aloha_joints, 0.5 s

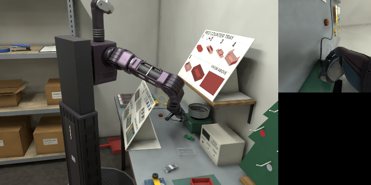R joints 49 70 -99 102 -23 -22 45, 451 -311 39, 52 -38 -76, 53 85 -6, 8, tips 15 25 91, 15 53 91, 5 37 57, -9 35 49, -18 34 45. Torso joints 692. Base. Camera -597 -1087 705, 61 71 -35, 76 -65 1
[0.856, 1.223, -1.728, 1.788, -0.398, -0.391, 0.780, 0.09, 0.015, 0.025, 0.091, 0.015, 0.053, 0.091, 0.005, 0.037, 0.057, -0.009, 0.035, 0.049, -0.018, 0.034, 0.045, 0.692, 0.000, 0.000, 0.000]

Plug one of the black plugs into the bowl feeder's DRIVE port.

[0.827, 1.232, -1.744, 1.841, -0.470, -0.456, 0.826, 0.09, 0.015, 0.025, 0.091, 0.015, 0.053, 0.091, 0.005, 0.037, 0.062, -0.009, 0.034, 0.054, -0.018, 0.033, 0.048, 0.692, 0.000, 0.000, 0.000]
